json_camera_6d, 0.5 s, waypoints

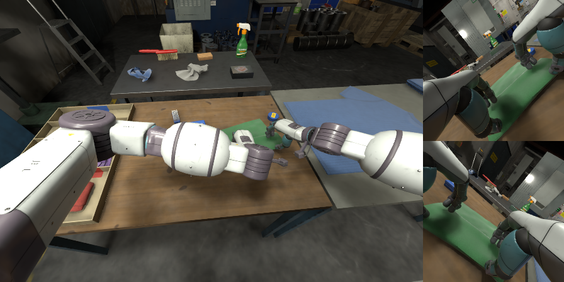R 286 -3 728, -7 42 91, -41 -84 35, 42, tips 21 27 153, 30 89 154, 6 89 154. L 120 40 691, -7 41 91, 8 91 -41, 39, tips 21 -29 153, 30 -88 155, 6 -88 155. Base. Head -6 50. Camera 1406, 0 -64 -77
{"right": {"position": [0.286, -0.003, 0.728], "rotation": [-0.908, 0.347, -0.234, -0.412, -0.840, 0.353], "gripper": 0.042, "thumb": [0.021, 0.027, 0.153], "index": [0.030, 0.089, 0.154], "middle": [0.006, 0.089, 0.154]}, "left": {"position": [0.120, 0.040, 0.691], "rotation": [0.994, -0.047, 0.095, 0.082, 0.910, -0.406], "gripper": 0.039, "thumb": [0.021, -0.029, 0.153], "index": [0.030, -0.088, 0.155], "middle": [0.006, -0.088, 0.155]}, "base": [0.000, 0.000, 0.000], "head": [-0.099, 0.881]}

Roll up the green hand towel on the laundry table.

{"right": {"position": [0.287, 0.002, 0.725], "rotation": [-0.909, 0.354, -0.222, -0.410, -0.860, 0.306], "gripper": 0.039, "thumb": [0.021, 0.028, 0.153], "index": [0.030, 0.088, 0.154], "middle": [0.006, 0.088, 0.154]}, "left": {"position": [0.122, 0.046, 0.689], "rotation": [0.994, -0.041, 0.106, 0.076, 0.931, -0.357], "gripper": 0.038, "thumb": [0.021, -0.029, 0.153], "index": [0.030, -0.087, 0.155], "middle": [0.007, -0.087, 0.155]}, "base": [0.000, 0.000, 0.000], "head": [-0.099, 0.880]}
